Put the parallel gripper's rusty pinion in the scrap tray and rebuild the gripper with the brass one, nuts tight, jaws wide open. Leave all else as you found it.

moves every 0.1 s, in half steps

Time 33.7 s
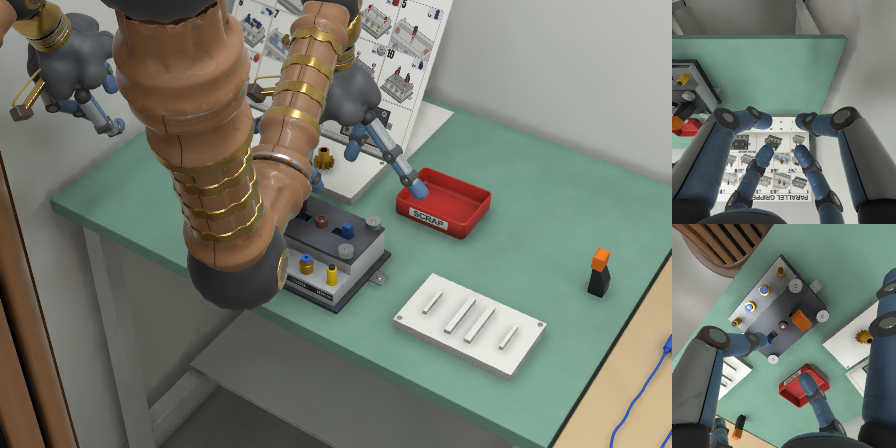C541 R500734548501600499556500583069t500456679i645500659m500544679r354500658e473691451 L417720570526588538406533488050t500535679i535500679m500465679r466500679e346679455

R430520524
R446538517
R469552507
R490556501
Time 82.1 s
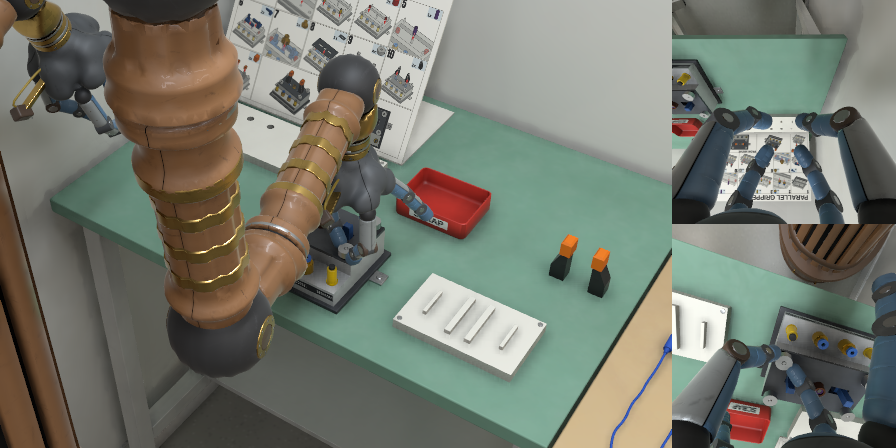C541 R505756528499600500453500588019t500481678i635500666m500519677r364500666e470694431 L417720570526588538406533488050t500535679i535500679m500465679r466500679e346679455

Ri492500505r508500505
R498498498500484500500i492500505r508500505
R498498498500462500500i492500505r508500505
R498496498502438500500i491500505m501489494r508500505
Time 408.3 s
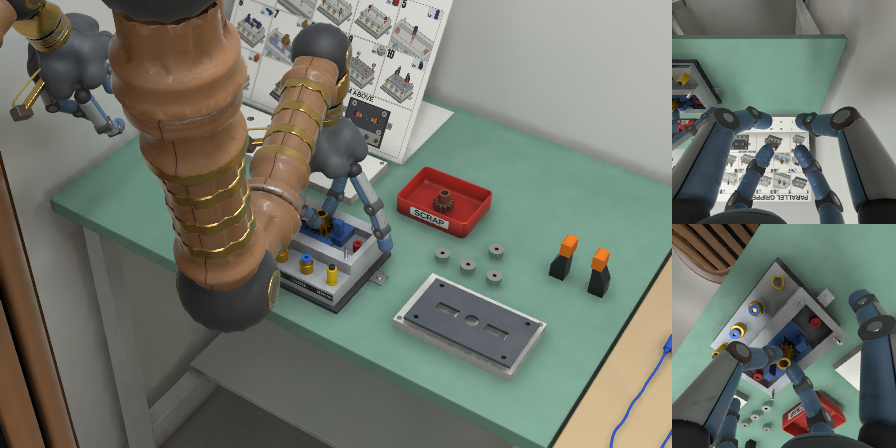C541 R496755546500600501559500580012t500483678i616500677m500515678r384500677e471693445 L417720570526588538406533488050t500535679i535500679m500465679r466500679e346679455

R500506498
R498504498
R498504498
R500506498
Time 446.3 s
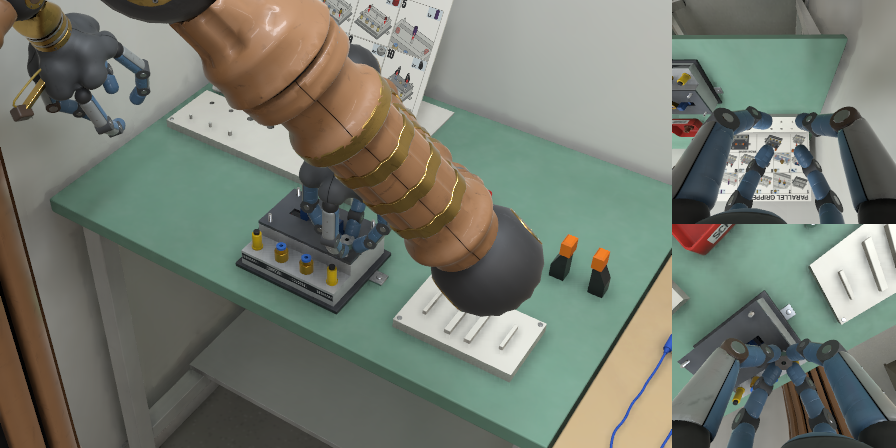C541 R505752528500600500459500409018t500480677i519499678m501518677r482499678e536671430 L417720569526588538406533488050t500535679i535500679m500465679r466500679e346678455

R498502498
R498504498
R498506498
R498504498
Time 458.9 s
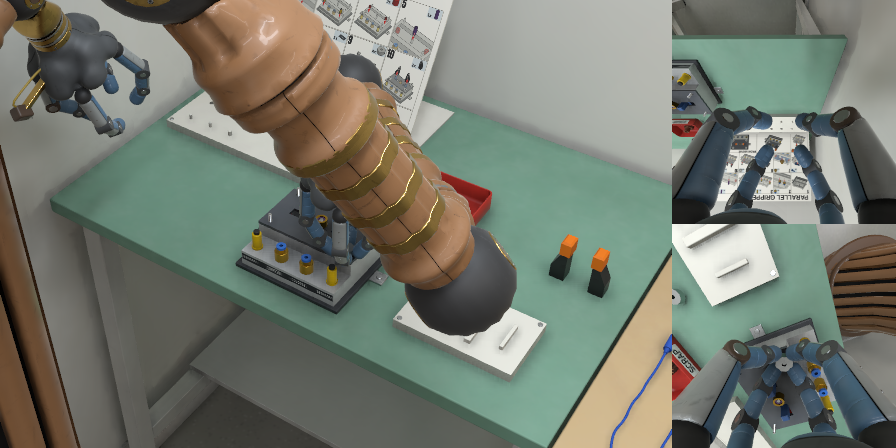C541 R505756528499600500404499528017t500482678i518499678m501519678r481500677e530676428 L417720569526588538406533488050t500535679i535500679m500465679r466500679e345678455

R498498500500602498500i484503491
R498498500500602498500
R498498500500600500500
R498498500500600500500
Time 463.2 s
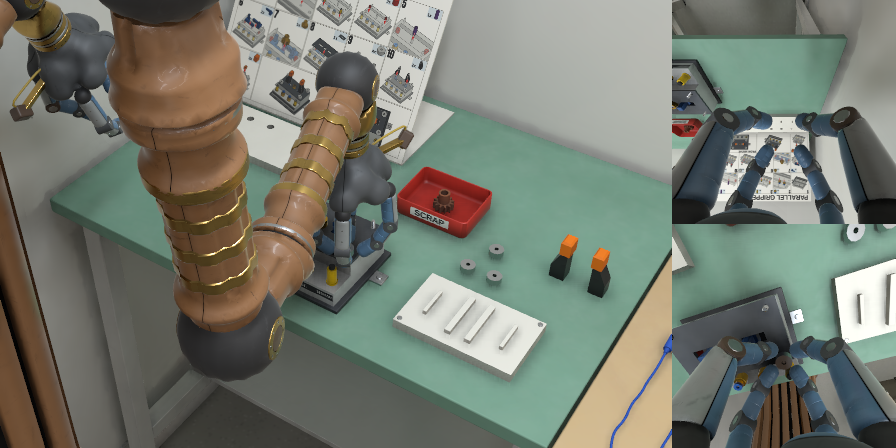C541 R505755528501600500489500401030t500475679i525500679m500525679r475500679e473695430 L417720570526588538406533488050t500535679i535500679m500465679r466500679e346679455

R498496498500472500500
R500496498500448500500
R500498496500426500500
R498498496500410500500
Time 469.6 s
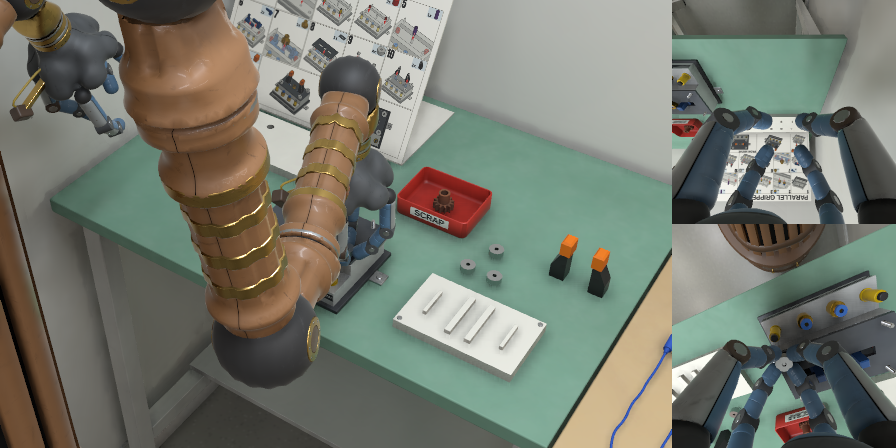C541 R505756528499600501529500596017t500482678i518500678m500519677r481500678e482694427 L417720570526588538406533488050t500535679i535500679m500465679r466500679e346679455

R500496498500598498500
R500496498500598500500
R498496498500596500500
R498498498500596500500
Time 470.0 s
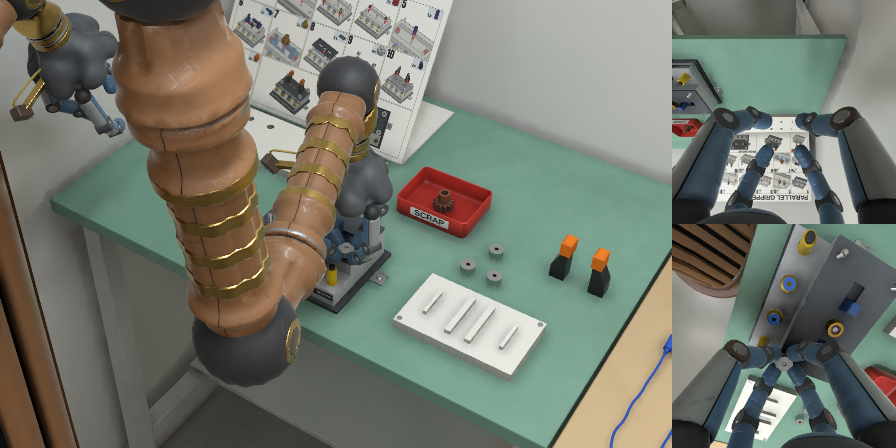C541 R505756528500600501581500558017t500482678i519500678m501519677r481500678e477694428 L417720570526588538406533488050t500535679i535500679m500465679r466500679e346679455

R500498498500596500500
R498498498500596500500
R498498498500596500500
R498498498500596500500
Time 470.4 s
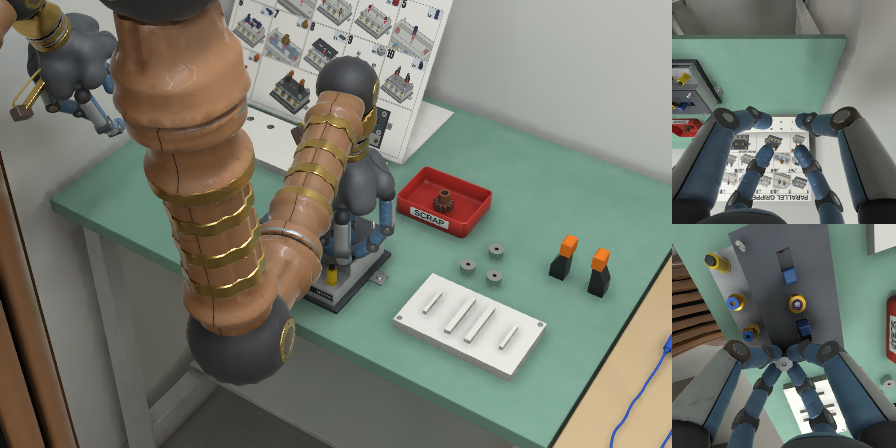C541 R505756528500600501599500488017t500482678i519500678m501519677r481500678e475694428 L417720570526588538406533488050t500535679i535500679m500465679r466500679e346679455

R498498498500596500500
R498498498500594500500
R498498498500594500500
R498498498500596498500
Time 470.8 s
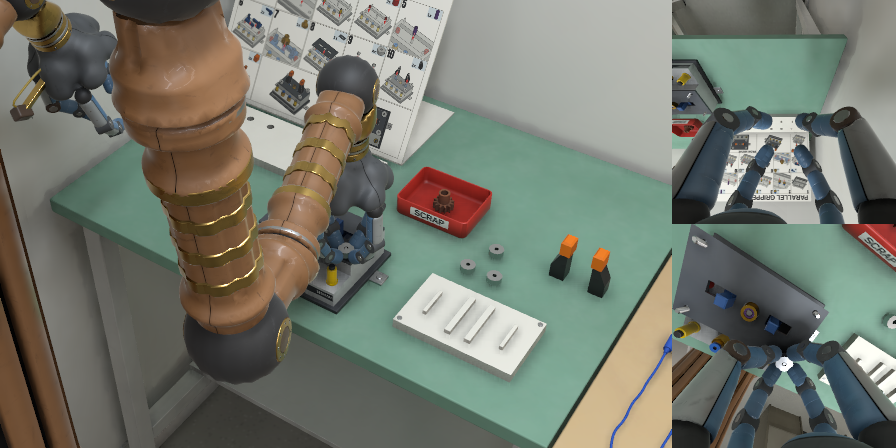C541 R505756528500600500566500425017t500482678i519500678m501519678r481500678e474695429 L417720570526588538406533488050t500535679i535500679m500465679r466500679e346679455

R498498498500596498500
R498498498500594500500
R498498498500578500500i484498491m497484491r516500491
R498498498500558500500
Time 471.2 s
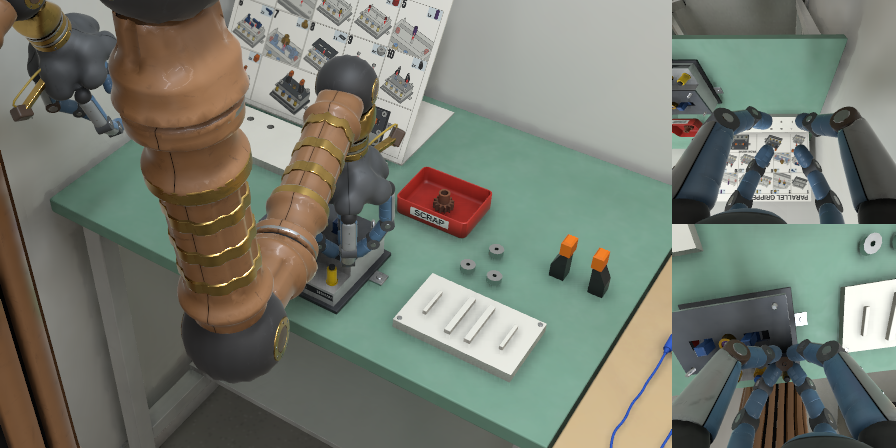C541 R505756528501600500499500400017t500482678i519500678m501519678r482500678e474695429 L417720570526588538406533488050t500535679i535500679m500465679r466500679e346679455

R498498498500532500500
hold
R498498498500502500500t500509495i486498492m496487492r513500492
Rt500511494i485498491m496485491r515500491
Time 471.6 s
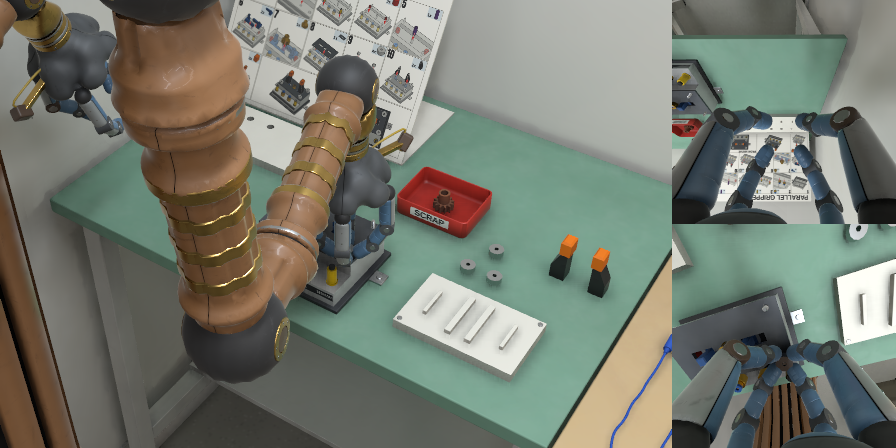C541 R505756528500600500489500401018t500482678i519500678m501519677r481500677e474695429 L417720570526588538406533488050t500535679i535500679m500465679r466500679e346679455

Ri484498491m496484491r516500491
Rt500509495i487499493m497487493r513500493
Rt500503499i495499498m499495498r505500498
Rt500499500i501500500m500501500r499500500
Rt500499500i501500500m500501500r499500500
Rt500498499i502500499m500502499r498500499
Rt500498499i502500499m499502499r498500499
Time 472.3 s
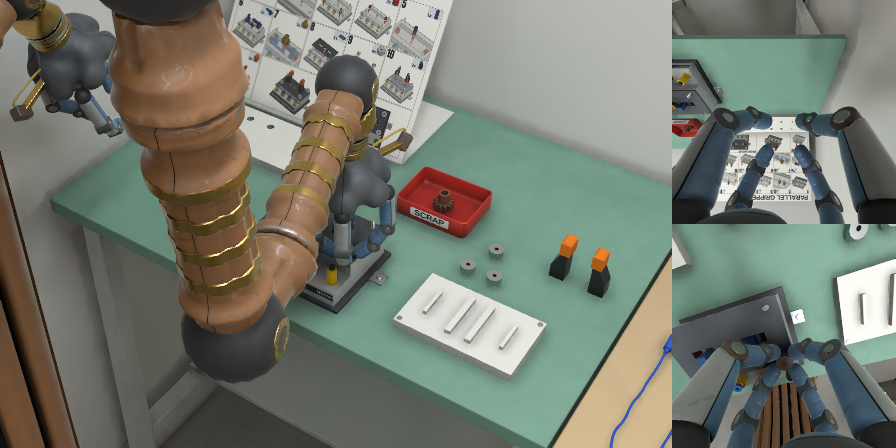C541 R504756528500600500489500401022t500479678i522500678m501521677r479500677e474695429 L417720570526588538406533488050t500535679i535500679m500465679r466500679e346679455

Rt500498500i502500500m499502500r498500500
hold
Rt500498501r499500501
R500496498t500498501i502500501m500501501r498500501
R500492498m500502501r498500501
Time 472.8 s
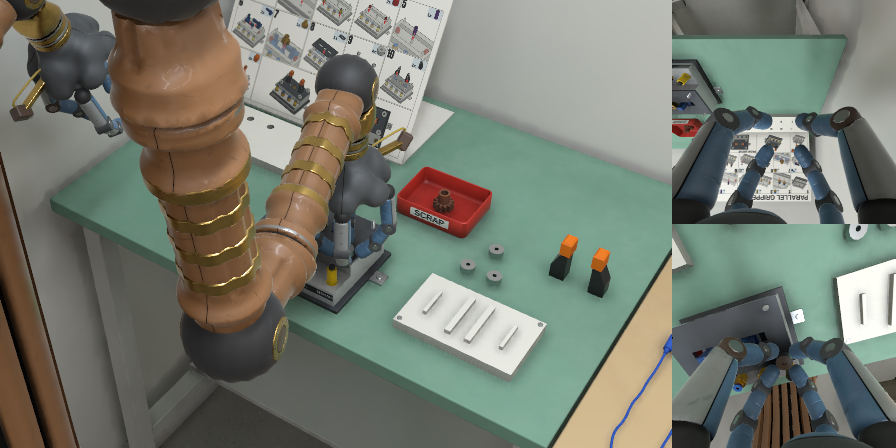C541 R505756528500600500489500401027t500477679i524500679m500523678r477500678e474695429 L417720570526588538406533488050t500535679i535500679m500465679r466500679e346679455

R500492498t500498500
R500494498500498500500r498500500
R498496498500480500500t500499500
R498498498500458500500r499500500
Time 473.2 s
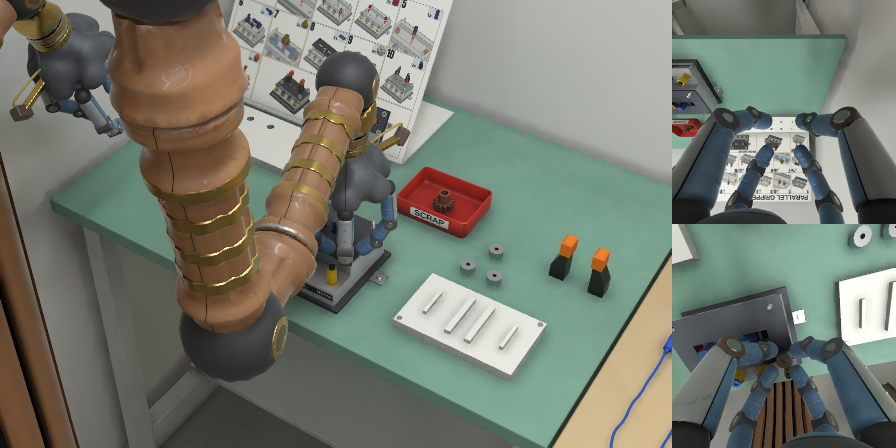C541 R505755528500600500500500400030t500475679i524500679m500524679r475500678e473695430 L417720570526588538406533488050t500535679i535500679m500465679r466500679e346679455

R500498498500434500500
R500498498500414500500e498500500
R498498498500406500500e500500498
R498498498500406500500e504500496
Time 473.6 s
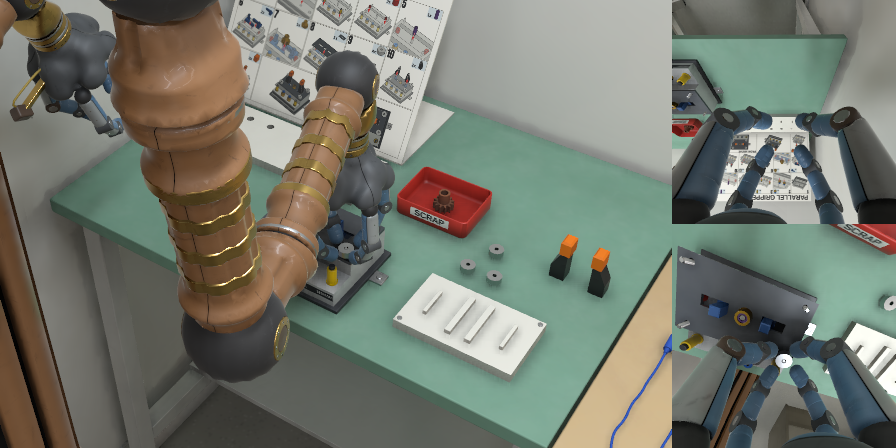C541 R504755528500600500561500421030t500475679i525500679m500524679r475500678e474694429 L417720570526588538406533488050t500535679i535500679m500465679r466500679e346679455

R498500498500404500500e506500497
R500500498500404500500e509500495
R500498498500404500500e509500495
R498498498500404500500e511500495
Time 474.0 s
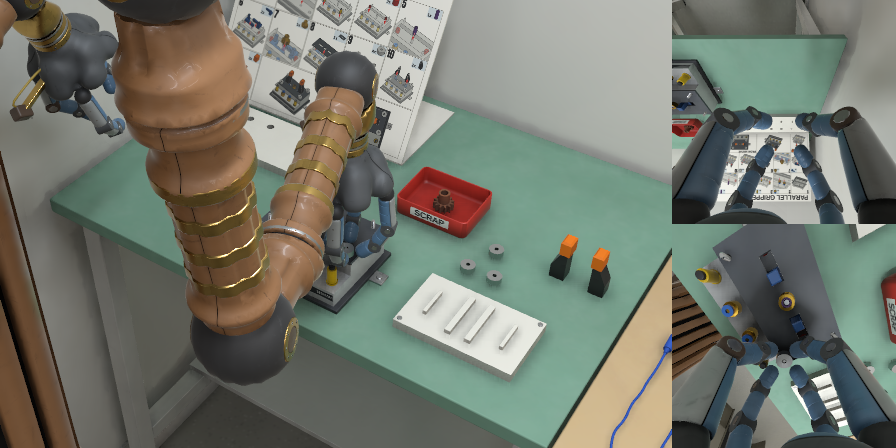C541 R504755528501600500598499482030t500475679i525500679m500524679r475500678e476694428 L417720570526588538406533488050t500535679i535500679m500465679r466500679e346679455

R498498498500404500500e514498495
R500500498500402500500e525498492
R500500498500400502500e541496490
R500500498500400502500e566490486
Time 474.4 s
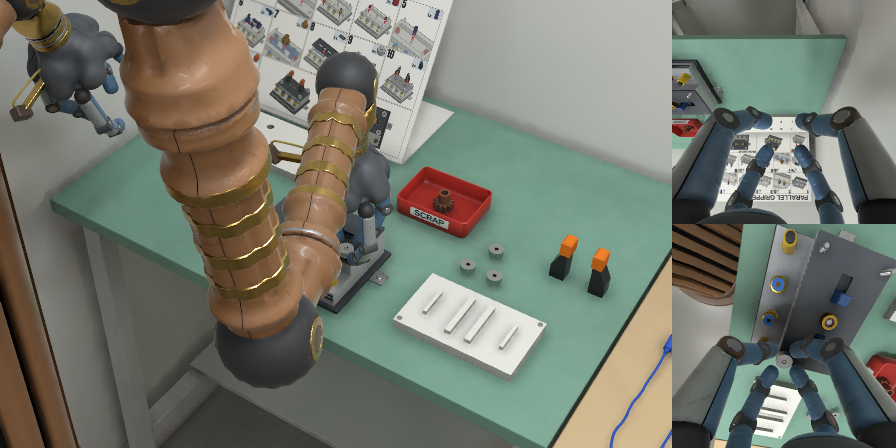C541 R504755528500600500584500555030t500475679i525500679m500524679r475500678e483694427 L417720570527588538406533488050t500535679i535500679m500465679r466500679e346679455

R500498498500400500500e586484486
R500498498500400500500
R500500498500400502500
R498500498500400502500
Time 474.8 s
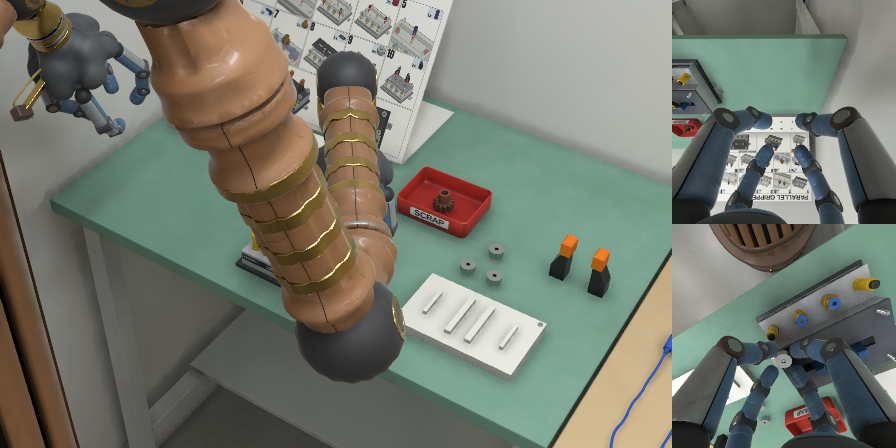C541 R505755528501600500522500598030t500475679i525500679m500524679r475500678e503689425 L417720569526588538406533488050t500535679i535500679m500465679r466500679e346679455

R498498498500400502500
R498498498500400502500
R500498498500400504500
R500498496500400504500
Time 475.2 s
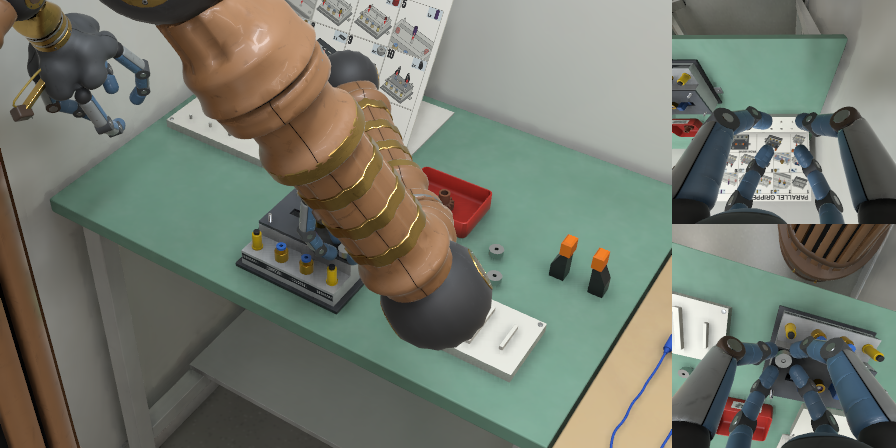C541 R505755528500600499447500585030t500475679i525500679m500524679r475500678e524679427 L417720569526588538406533488050t500535679i535500679m500465679r466500679e346679455

R500498496500400502500
R498500498500400502500
R498500498500400502500
R498498498500400502500
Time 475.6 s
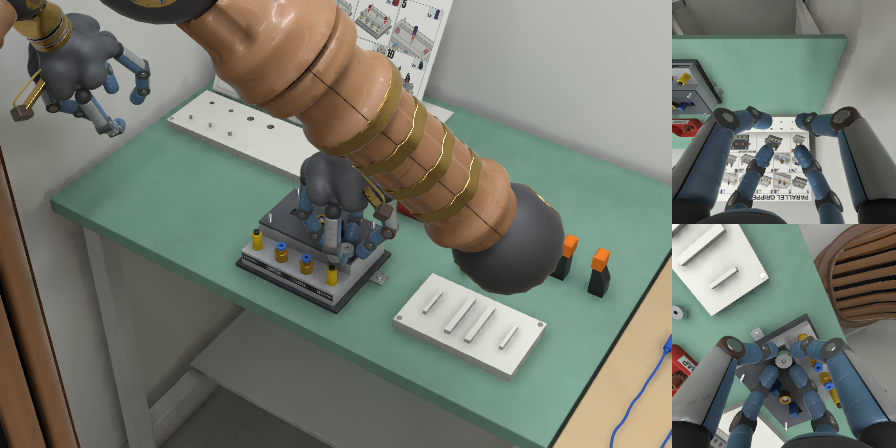C541 R505755528500600499403500524030t500475679i525500679m500525679r475500678e541667433 L417720569526588538406533488050t500535679i535500679m500465679r466500679e346679455

R498498498500400502500
R500498498500400502500
R500498498500412502500e535454529
R498498498500434502500e519472516
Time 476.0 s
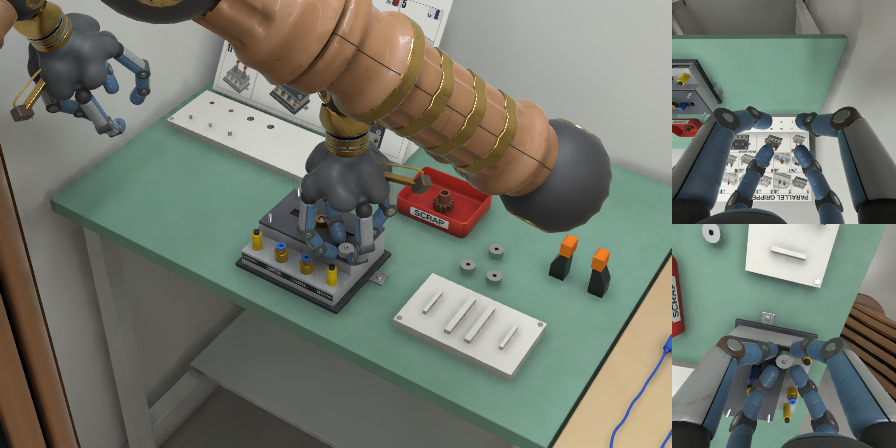C541 R505755528500600499410500455030t500475679i525500679m500525679r475500678e552654441 L417720570526588538406533488050t500535679i535500679m500465679r466500679e345679455

R498500498500458500500
R500504496500482500500
R498506498
R498504500
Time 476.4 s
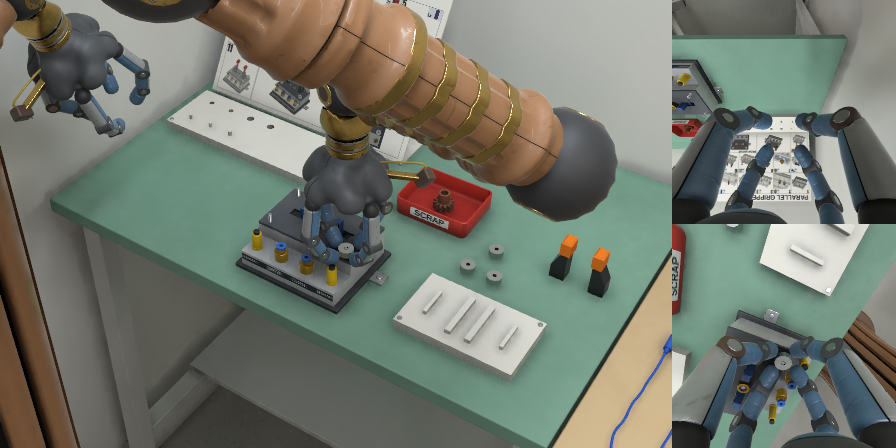C541 R505756528500600499417499444030t500475679i525500679m500525679r475500678e553652443 L417720569526588538406533488050t500535679i535500679m500465679r466500679e345678455

R498502500
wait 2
Rt500502500i497500500m500498500r502500500
Rt500505500i495500500m500496500r504500500
Ri495500500m500496500
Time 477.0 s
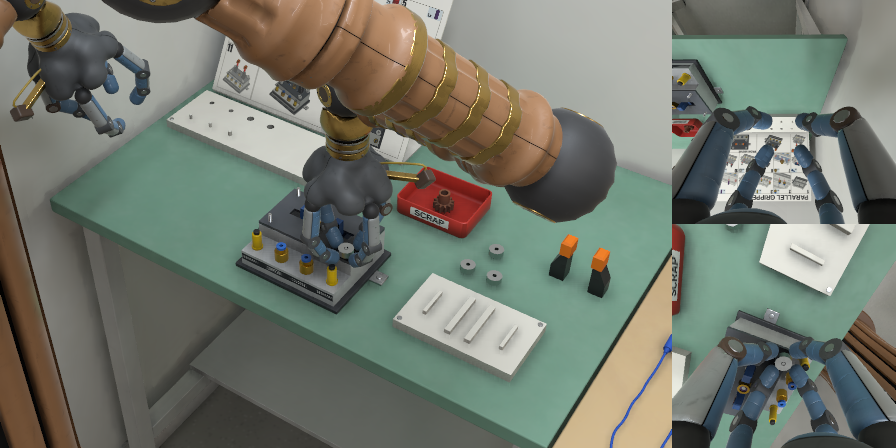C541 R505756528500600499417499444028t500476679i524500679m500524679r476500679e553652443 L417720569526588538406533488050t500535679i535500679m500465679r466500679e345678455

Rt500505500i495500500m500495500r504500500
Rt500501500i499500500m500499500r502500500
Rt500504498i493500496m500493497r506500497
Rt500509494i486500491m500487492r513500492
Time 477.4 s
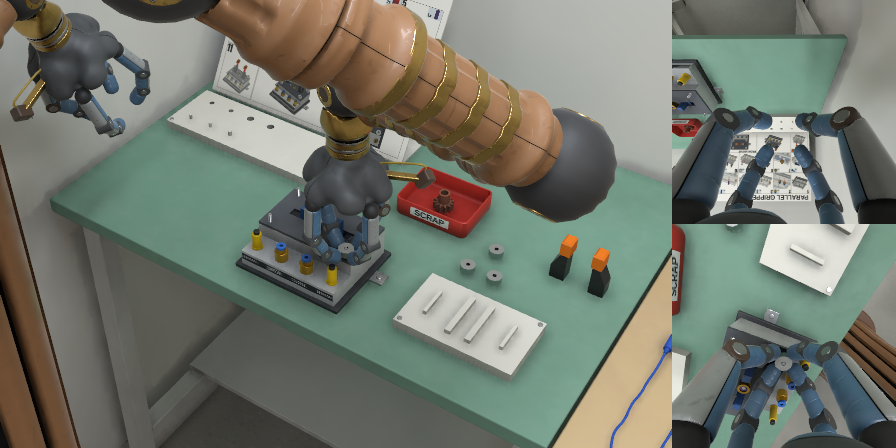C541 R505756528500600499417500444021t500480679i519500679m500520679r479500679e553652443 L417720569526588538406533488050t500535679i535500679m500465679r466500679e345678455

Rt500512493i482500489m500482489r518500490
hold
Rm500484491r516499491
hold
Ri484501491
R498498500500504500500
R498498500500522500500
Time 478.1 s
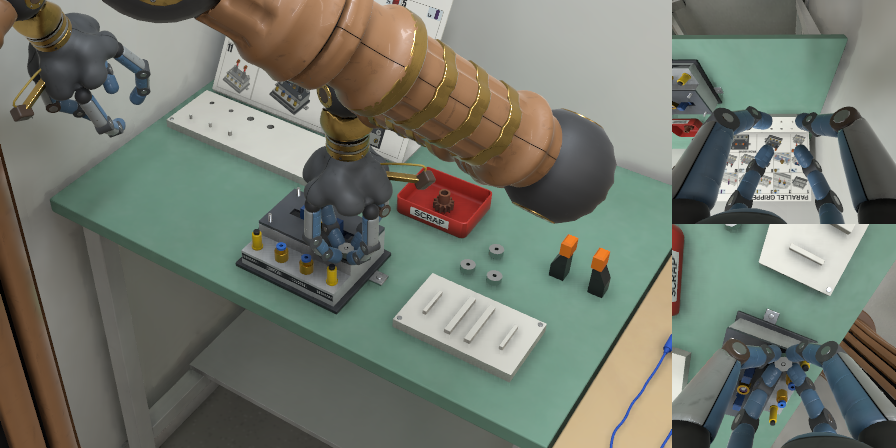C541 R505756528500600499416499445018t500481678i518500678m500519678r481500678e552652443 L417720569526588538406533488050t500535679i535500679m500465679r466500679e345678455

R498498500500544500500
R498498500500570500500
R498498500500590500500
R498498500500600498500
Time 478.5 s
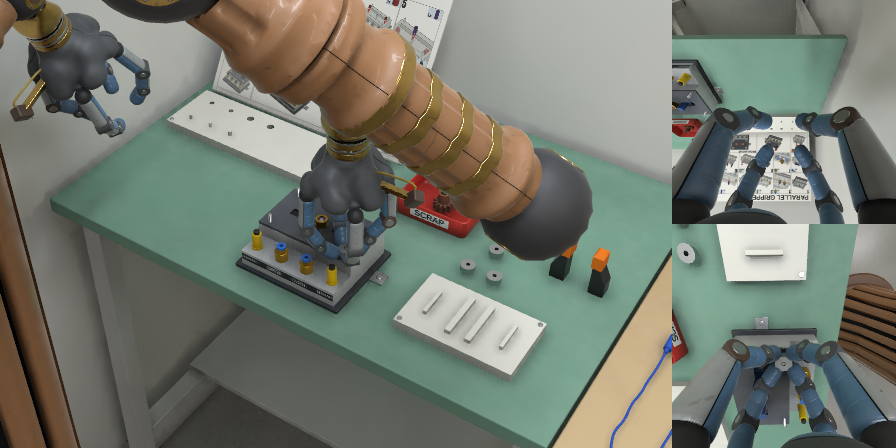C541 R505756528499600499400499492018t500481678i518499678m501519678r481501677e546661436 L417720569526588538406533488050t500535679i535500679m500465679r466500679e345678455

R500498500500602498500
R500498500500602498500
R500498500500600498500
R500498500500600498500
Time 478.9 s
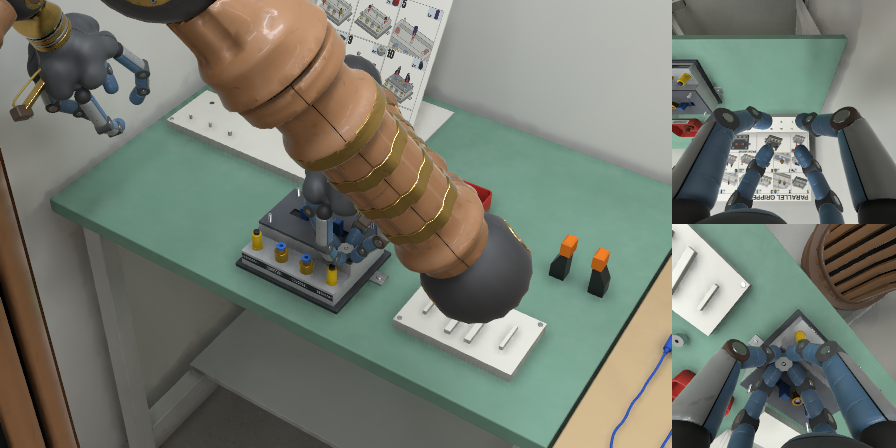C541 R505756528499600500423499564018t500481678i518499678m501519678r481501677e531674429 L417720569526588538406533488050t500535679i535500679m500465679r466500679e345678455

R500498500500602498500
R500498498500600498500i484503491m498484491r515497491
R500498498500600498500
R498498500500600498500
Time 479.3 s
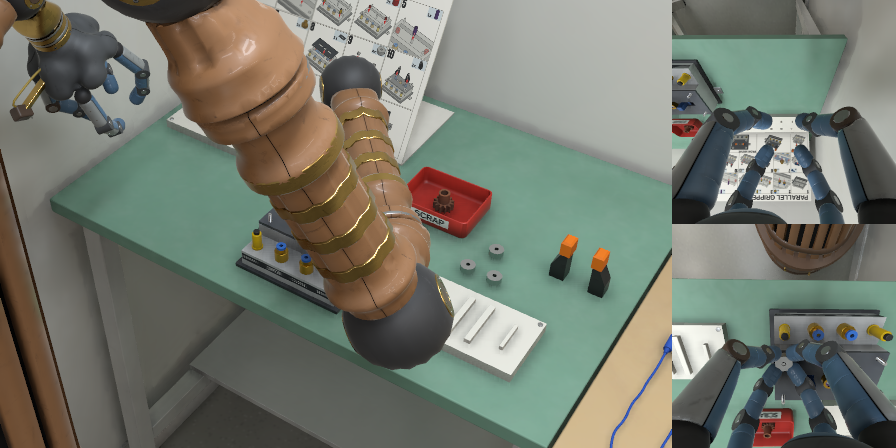C541 R505756528499600500480500598018t500481678i518499678m501519678r481501677e512685424 L417720569526588538406533488050t500535679i535500679m500465679r466500679e346678455

R498498500500600498500
R500498498500600498500
R500498498498600498500
R500498498498600498500
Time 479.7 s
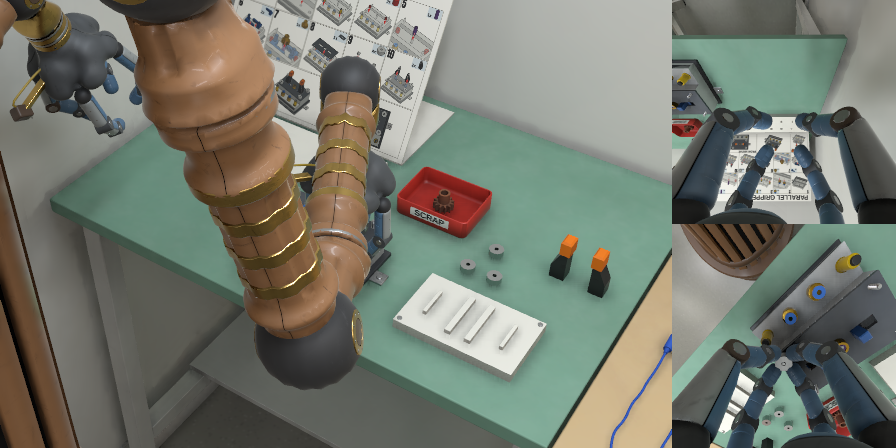C541 R505756528499600501554500584018t500481678i518499678m500519678r481501677e490692425 L417720569526588538406533488050t500535679i535500679m500465679r466500679e346678455

R498498498500600498500
R498498498500598498500
R498498498500596498500
R498498498500596500500
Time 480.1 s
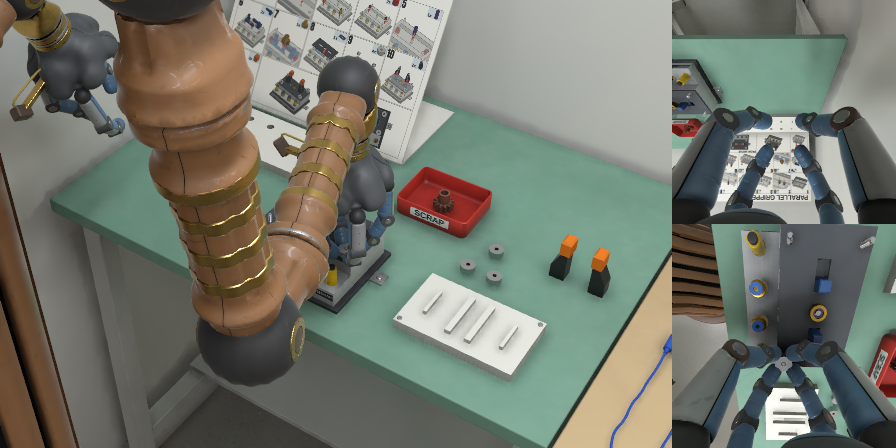C541 R505756528500600501599500514015t500483677i516500677m499517677r482500677e478694428 L417720570526588538406533488050t500535679i535500679m500465679r466500679e346678455

R498498498500596500500m501486492r514497493
R498496498500596500500
R496496498500594500500
R496498498500594500500
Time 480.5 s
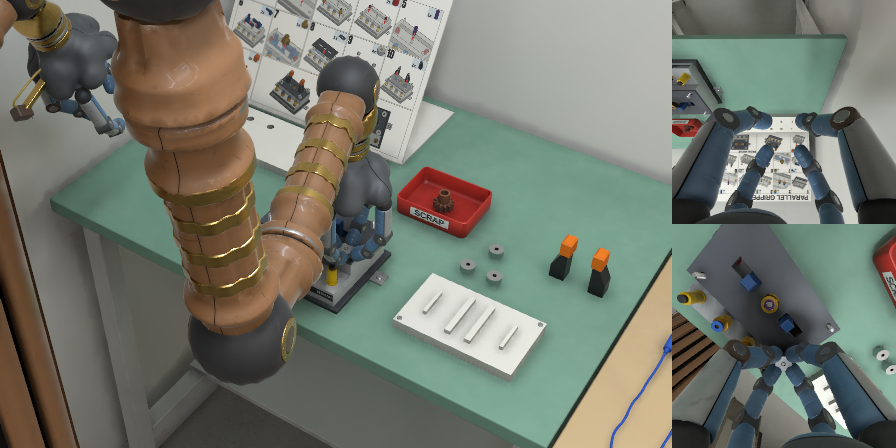C541 R505756528500600500583500444015t500483677i516500677m499517677r482500677e475694428 L417720570526588538406533488050t500535679i535500679m500465679r466500679e346678455

R496498498500596500500
R498498498500596500500
R498498498500596500500
R496498498500586500500
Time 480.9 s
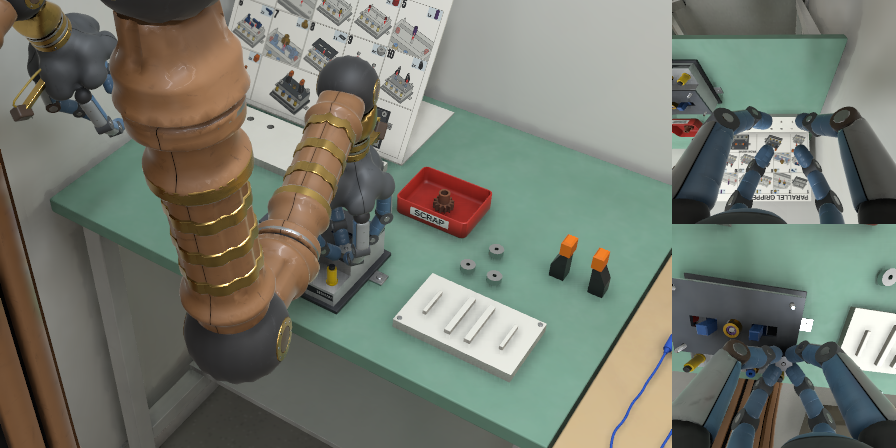C541 R505757528500600500524500403015t500483677i516500677m500517677r482500677e474694429 L417720569526588538406533488050t500535679i535500679m500465679r466500679e346678455

R496498498500566500500
R498496500500542500500t500510495m502486492r514498492
hold
hold
